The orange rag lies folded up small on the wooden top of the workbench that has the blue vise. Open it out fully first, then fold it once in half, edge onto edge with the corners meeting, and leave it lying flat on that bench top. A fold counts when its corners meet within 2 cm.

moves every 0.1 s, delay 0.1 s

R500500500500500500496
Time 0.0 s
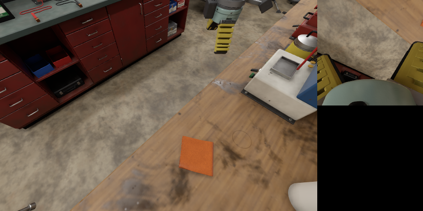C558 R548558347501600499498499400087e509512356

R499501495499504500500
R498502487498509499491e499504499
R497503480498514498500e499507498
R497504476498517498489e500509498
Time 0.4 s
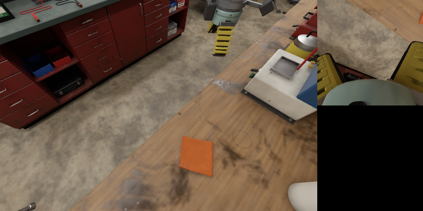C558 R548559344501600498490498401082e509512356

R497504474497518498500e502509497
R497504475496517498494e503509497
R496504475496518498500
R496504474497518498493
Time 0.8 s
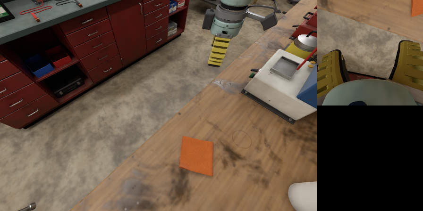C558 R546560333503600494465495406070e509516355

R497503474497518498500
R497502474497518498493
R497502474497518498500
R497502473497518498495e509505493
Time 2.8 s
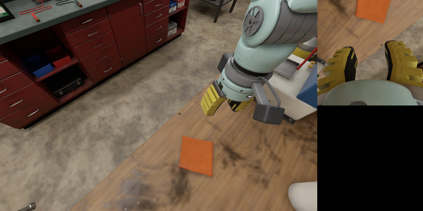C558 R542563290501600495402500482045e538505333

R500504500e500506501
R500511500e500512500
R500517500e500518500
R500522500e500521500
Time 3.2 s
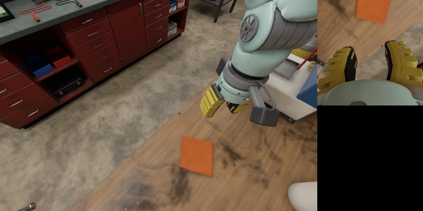C558 R542566290501600494402500482045e538508333

R500527500e500524499
R500526500e500523499
R500523499e500521500
R500521499e500521500
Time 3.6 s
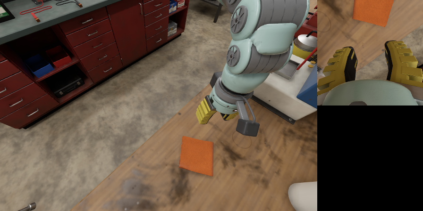C558 R542577290501600495402500483045e538517333

R500521500e500522500
R500522500e500522500
R501520500e500521500
R500518500e500520500
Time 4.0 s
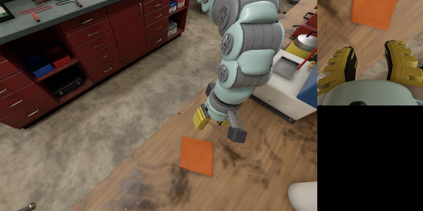C558 R542586290501600494402500482045e538526333

R500521500e500521500
R500521500e500521500
R499520500e500520500
R500520499e500521500
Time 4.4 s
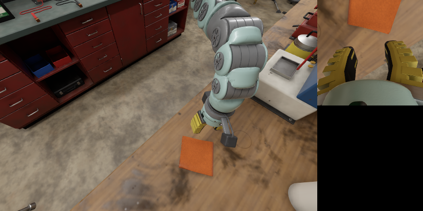C558 R542594290501600494402500483045e538535333

R500523500e500523500
R500523500e500523500
R500522500e500522500
R500517500e500520500
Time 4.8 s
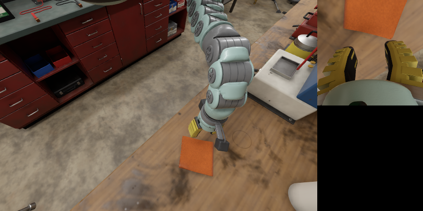C558 R542603290501600494402500482045e538544333

R500511500e500515500
R501505500
hold
R500501500
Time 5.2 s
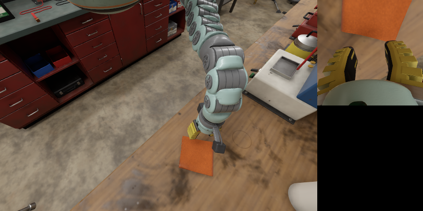C558 R542607289501600494402500482045e538551333

hold
hold
hold
hold
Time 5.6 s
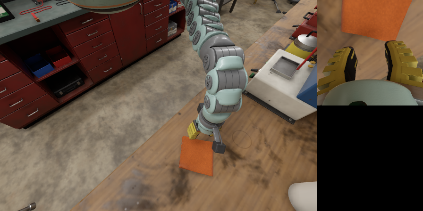C558 R542607290501600494402500482045e538550333

hold
hold
hold
hold
R499505493497500500500
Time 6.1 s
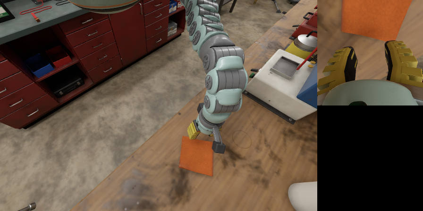C558 R542607290501600494402500482045e538550333

R499510485493500499496
R498514478489500498500
R497517475486500498500
R497519475486500498500
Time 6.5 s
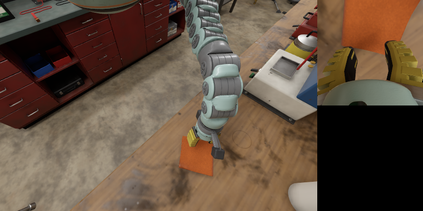C558 R541612283503599484402500482045e538552332

R498518477487500498500
R499517485491500498497
R498516493
R499515498
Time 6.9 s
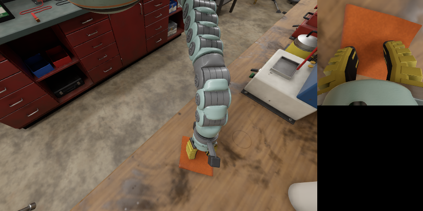C558 R541619275506595469402500482041e536555330

R500513499
R501508500
R500506501500500500497
hold
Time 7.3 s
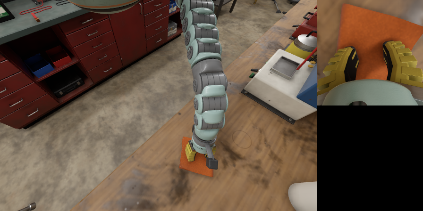C558 R541622274506595468402500483040e535556328

hold
hold
hold
hold
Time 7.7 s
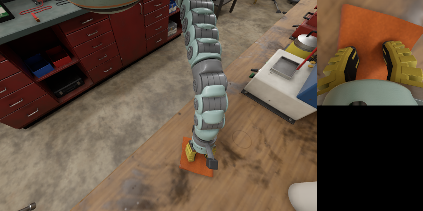C558 R541622274506595468402500483040e535556328

hold
hold
hold
hold
hold
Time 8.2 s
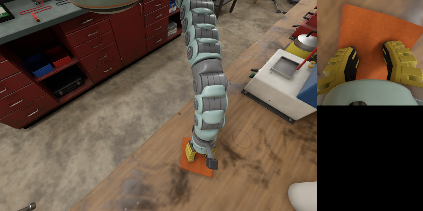C558 R541622274506595468402500483040e535556328

hold
hold
hold
hold
hold
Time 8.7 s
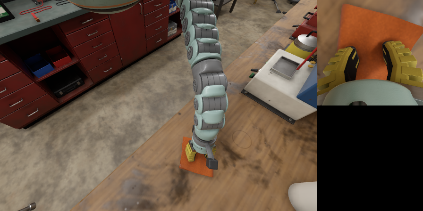C558 R541622274506595468402500483040e535556328

hold
hold
hold
hold
hold
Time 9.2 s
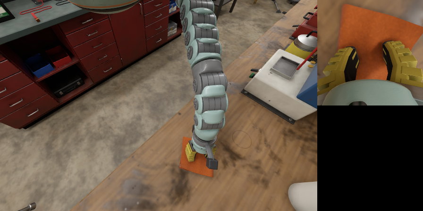C558 R541622274506595468402500483040e535556328

hold
hold
hold
hold
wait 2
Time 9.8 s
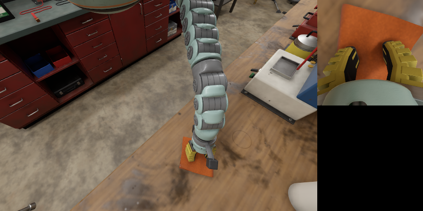C558 R541622274506595468402500483040e535556328

hold
hold
hold
hold
hold
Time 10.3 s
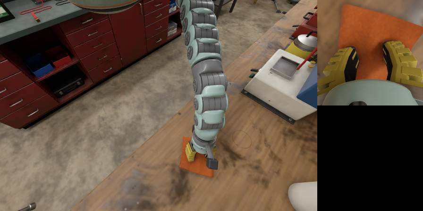C558 R541622274506595468402500483040e535556328

R499504503
R500503504500499500500
R502503510500495500500e505503509
R504503517501491500500e507503514
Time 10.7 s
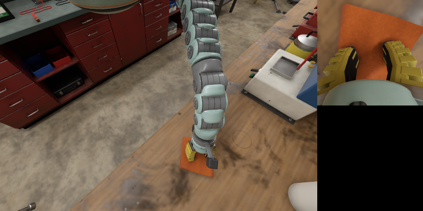C558 R541621274506595468402500482040e535556329

R506504524501487501500e508506521
R507503528500484501500e506509526
R508503531500482500500e503507527
R508503530500481500500
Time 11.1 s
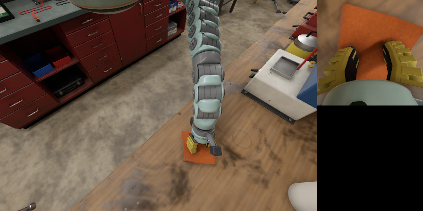C558 R544622284512595470407500463040e538558337

R504498517499486500500e494506518
R500495505498492500500e481514511
R502499506499494500500e473519511
R507505514502494500500e475517510
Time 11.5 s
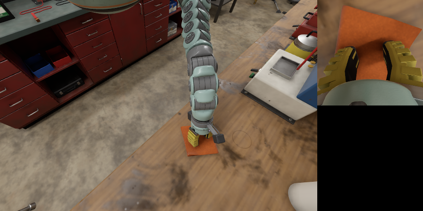C558 R544621289517594470415498448040e534561345

R507505515502495500500e482511506
R503501509501495500500e485506503
R502501508501495500500
R502501507501496499500
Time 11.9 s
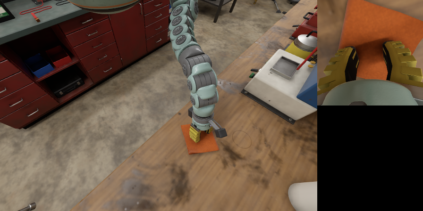C558 R546622295518595474419499442040e526566348

R502501507500496500500
R504501513500492500500
R507501522500486500500
R508502529501483500500e475508509
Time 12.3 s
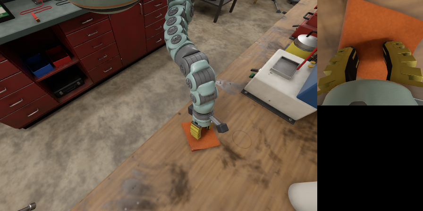C558 R548622299521595475425499434040e522567349

R508502530501482499500
R508502530501481499500
R507503530501481500500e486511510
R508502528501483500500e491514510
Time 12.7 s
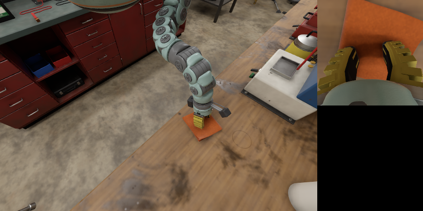C558 R551622311526595482444499417040e513569353

R507502524501486499500e494513509
R504496515501491500500e497507506
R501487505500496500500
R501483498500495500500
